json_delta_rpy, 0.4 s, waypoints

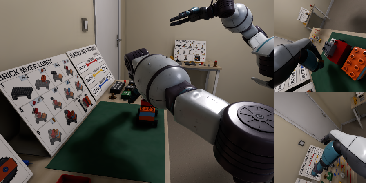R 482 -539 450, 97 7 -25, 1 -98 -22, 119, tips 21 -14 152, 30 130 154, 6 130 155. L 747 -263 71, 36 -23 -90, 55 84 1, 0, tips 21 -44 153, 25 -74 154, 9 -54 81. Base. Camera 825 539 414, -11 -93 -35, -99 11 4

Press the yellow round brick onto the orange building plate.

{"right": {"position": {"x": -0.2, "y": 0.1, "z": 0.0}, "thumb": {"thumb_x": 0.0, "thumb_y": 0.1, "thumb_z": 0.0}, "index": {"index_x": 0.0, "index_y": -0.1, "index_z": 0.0}}, "left": {"position": {"x": -8.0, "y": 29.6, "z": 42.6}, "rotation": {"roll": -0.4, "pitch": 0.2, "yaw": 24.4}, "thumb": {"thumb_x": 1.9, "thumb_y": -13.3, "thumb_z": -4.1}, "index": {"index_x": 2.1, "index_y": 13.2, "index_z": -4.6}, "middle": {"middle_x": 0.0, "middle_y": -0.8, "middle_z": -0.9}}, "base": {"forward": 0.0, "left": 0.1, "turn_left": 0.0}}
